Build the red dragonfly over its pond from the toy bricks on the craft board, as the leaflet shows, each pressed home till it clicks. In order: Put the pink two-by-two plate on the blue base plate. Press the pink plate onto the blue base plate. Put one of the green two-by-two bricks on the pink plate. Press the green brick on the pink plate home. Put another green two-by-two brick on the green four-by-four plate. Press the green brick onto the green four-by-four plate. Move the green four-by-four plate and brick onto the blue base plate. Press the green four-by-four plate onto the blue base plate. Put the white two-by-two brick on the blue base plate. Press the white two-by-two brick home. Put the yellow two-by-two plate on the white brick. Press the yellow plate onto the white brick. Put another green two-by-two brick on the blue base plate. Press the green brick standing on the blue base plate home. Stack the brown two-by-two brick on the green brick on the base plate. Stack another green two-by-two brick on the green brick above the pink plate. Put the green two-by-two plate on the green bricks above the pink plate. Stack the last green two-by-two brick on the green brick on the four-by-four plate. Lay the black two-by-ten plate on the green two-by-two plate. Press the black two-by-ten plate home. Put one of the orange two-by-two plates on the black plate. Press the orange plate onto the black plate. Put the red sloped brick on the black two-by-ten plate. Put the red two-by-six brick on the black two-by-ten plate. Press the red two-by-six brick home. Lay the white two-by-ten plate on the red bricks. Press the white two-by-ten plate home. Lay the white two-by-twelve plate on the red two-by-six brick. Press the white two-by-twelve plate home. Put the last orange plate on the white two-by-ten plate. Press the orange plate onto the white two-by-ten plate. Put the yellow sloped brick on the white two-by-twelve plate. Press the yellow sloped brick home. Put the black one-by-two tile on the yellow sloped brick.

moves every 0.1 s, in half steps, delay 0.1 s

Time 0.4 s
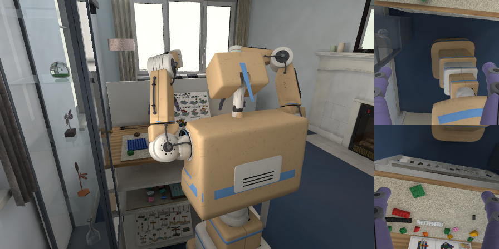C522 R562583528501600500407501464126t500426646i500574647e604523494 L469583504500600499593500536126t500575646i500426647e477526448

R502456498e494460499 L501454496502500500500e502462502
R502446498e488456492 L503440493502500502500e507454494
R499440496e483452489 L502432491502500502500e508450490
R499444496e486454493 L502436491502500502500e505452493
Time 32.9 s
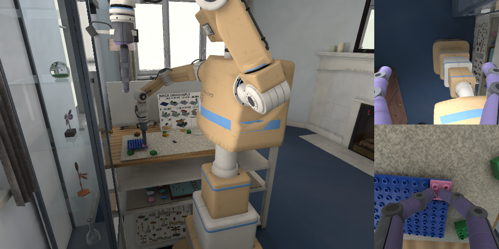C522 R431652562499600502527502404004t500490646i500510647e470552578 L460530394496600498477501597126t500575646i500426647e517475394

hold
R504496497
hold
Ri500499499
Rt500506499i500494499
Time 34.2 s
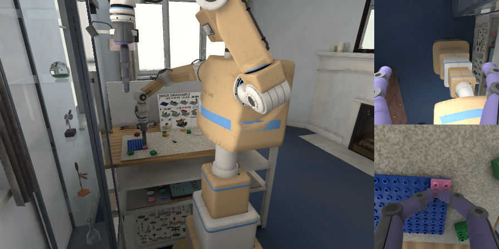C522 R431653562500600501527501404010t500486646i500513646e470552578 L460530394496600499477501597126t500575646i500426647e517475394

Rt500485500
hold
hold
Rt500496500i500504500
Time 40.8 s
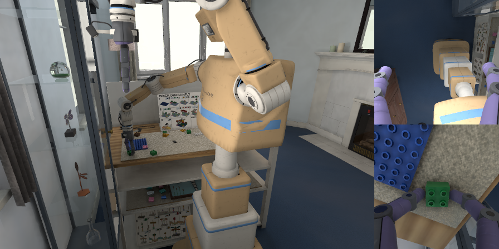C522 R411658541499600502560502420029t500477646i500523647e455559550 L460530394496600499477501597126t500575646i500426647e517475394

Rt500503499i500495499
Rt500508497i500489496
Rt500513495i500483494 L504500499
hold
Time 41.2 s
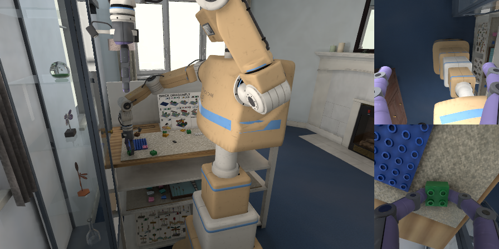C522 R411658541499600501560502420022t500481646i500519646e455559550 L460530394496600499477501597126t500575646i500426647e517475394

hold
hold
R504494499
R507480505500502500500
R509464514500508500500
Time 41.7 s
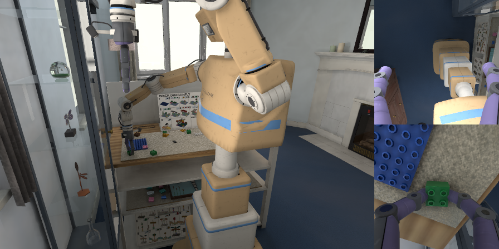C522 R411657541500600501560501420020t500482646i500519647e455559550 L460530394496600499477501597126t500575646i500426647e517475394

R517464533500522500500t500511496e508474539
R524474548500534500500i500483494
R531484559500540500500
R528492557500538500500
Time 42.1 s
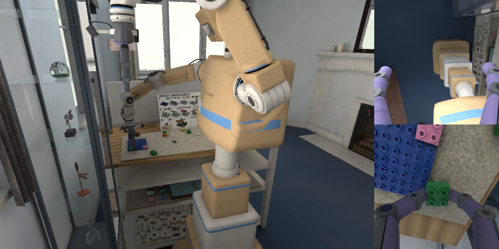C522 R415652548499600502545502411022t500481646i500520647e458554559 L460530394496600498477501597126t500575646i500426647e517475394

R525502550500532500500
R518508535500522498500
R512506520500512498500
R505500505500504500500
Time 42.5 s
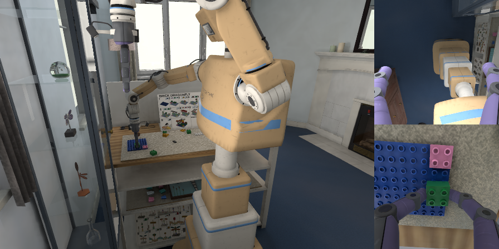C522 R419653558501600501526501404025t500480647i500522648e462554567 L460530394496600499477501597126t500575646i500426647e517475394

hold
hold
R503496493498500498500
R504496489493500497500
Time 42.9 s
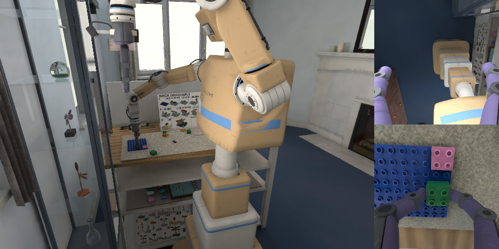C522 R419653558500600501526501403026t500480647i500522648e462555567 L460530394496600499477500597126t500575646i500426647e517475394

R504498491
R504502497
R504504499
R504504499
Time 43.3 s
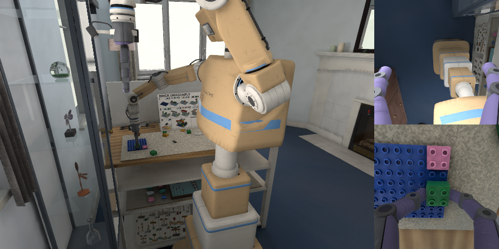C522 R419654557502600498526498403026t500480647i500522648e462555567 L460530394496600499477501597126t500575646i500426647e517475394

R504502497
hold
hold
R504496499
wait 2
R506498499
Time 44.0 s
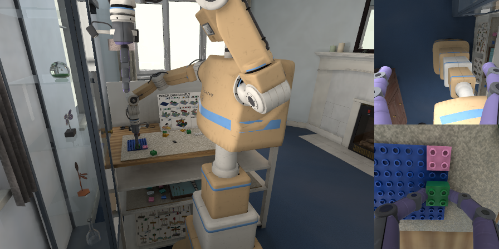C522 R419655557502600498526498403021t500482646i500520647e462556566 L460530394496600499477501597126t500575646i500426647e517475394

R506500499
R504500499
hold
R504500499
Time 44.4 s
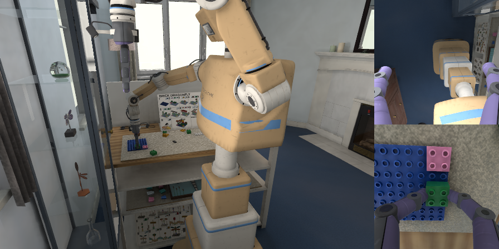C522 R419655557502600498525498403020t500482646i500519647e462556566 L460530394496600499477500597126t500575646i500426647e517475394

hold
hold
hold
hold
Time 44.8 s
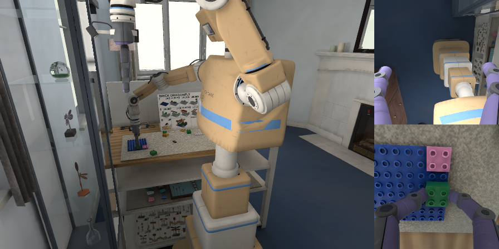C522 R419655557502600498525498403020t500482646i500519647e462556566 L460530394496600499477501597126t500575646i500426647e517475394

R504498499t500517493i500475489
R504496499t500520491i500470486
Rt500513494i500479491
Rt500499499i500496498
Rt500489500i500509500
Rt500489500i500510500
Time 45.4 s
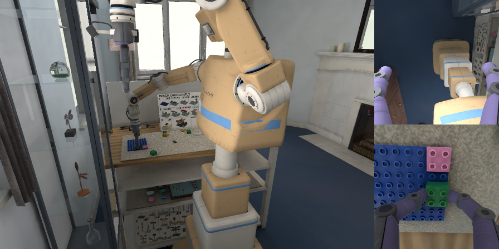C522 R419655557502600498526498403021t500481646i500519646e462556566 L460530394496600499477501597126t500575646i500426647e517475394

Ri500509501
hold
Ri500502500
R504494497
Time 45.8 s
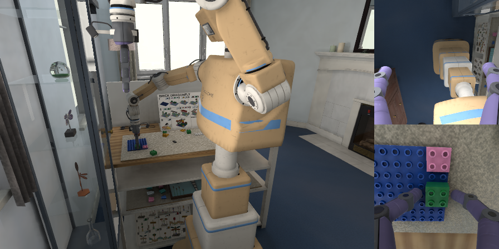C522 R419656558502600498526498403042t500471646i500529647e462556566 L460530394496600498477501597126t500575646i500426647e517475394

R504486497
R502478498
R504470499
R504466499
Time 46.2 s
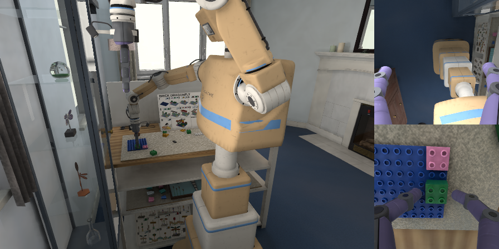C522 R419653557502600499526498403042t500471646i500529647e462555567 L460530394496600499477501597126t500575646i500426647e517475394

R504474499
hold
hold
Rt500504500i500495500
hold
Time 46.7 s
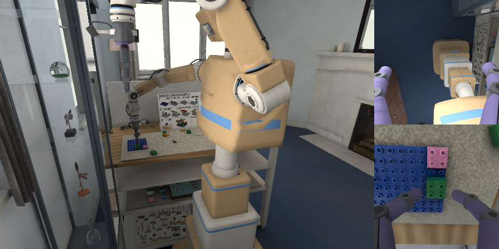C522 R420649557502600498525498403042t500471646i500529647e463553569 L460530394496600499477501597126t500575646i500426647e517475394

Rt500504500i500495500
Rt500504500i500495500
Rt500504500i500495500
Rt500504500i500495500
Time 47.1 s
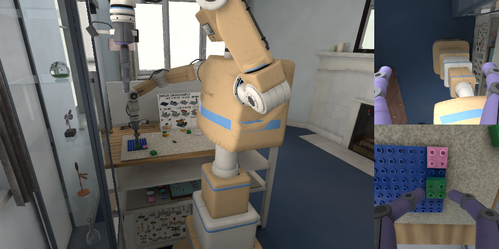C522 R420649557502600498526498403032t500476646i500524647e463553569 L460530394496600499477501597126t500575646i500426647e517475394

Rt500504500i500495500
Rt500504501i500495500
Rt500504501i500495500
Rt500504500i500495500
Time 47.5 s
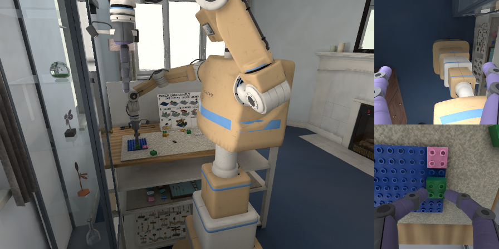C522 R420649557502600498526498403020t500481646i500518647e463553569 L460530394496600499477501597126t500575646i500426647e517475394

Rt500506500i500495500
Rt500506500i500495500
Rt500503500i500499500
Rt500505498i500492497
